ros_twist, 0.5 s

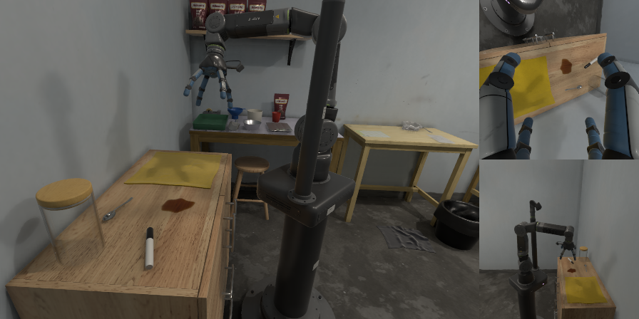R 285 275 1115, -25 34 -91, 18 94 30, 150, tips 0 -86 147, 86 0 147, 0 86 147, -86 0 147. Camera -405 785 1258, 66 -64 -39, -68 -73 4

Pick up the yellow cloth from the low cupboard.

twist: {linear: {x: 0.197, y: 0.040, z: -0.239}, angular: {x: -0.45, y: -0.33, z: 0.17}}
gripper: {position: 0.150}
thumb: {thumb_x: 0.000, thumb_y: 0.000, thumb_z: 0.000}
index: {index_x: 0.000, index_y: 0.000, index_z: 0.000}
middle: {middle_x: 0.000, middle_y: 0.000, middle_z: 0.000}
ring: {ring_x: 0.000, ring_y: 0.000, ring_z: 0.000}
